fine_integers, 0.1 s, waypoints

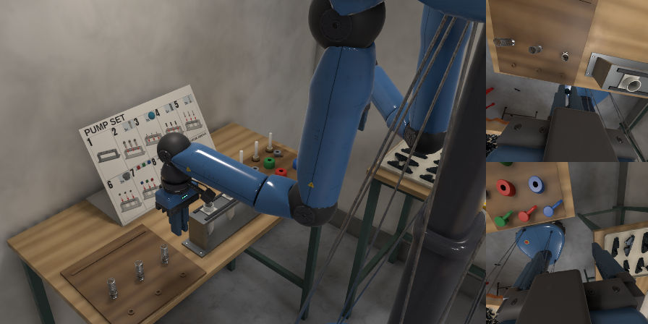R 300 -350 982, 0 0 -100, 0 -100 0, 94. L 400 299 947, 0 0 -100, 0 -100 0, 11. Base. Camera -261 859 1710, 53 -64 -55, -76 -65 2
29998,-34973,98153,31409,1,-8,9400,40037,29870,94684,-31369,48,69,1052,0,0,0

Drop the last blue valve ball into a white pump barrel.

29998,-34972,98174,31415,1,-3,9400,40973,23760,95444,-31403,57,-89,816,4,22,3
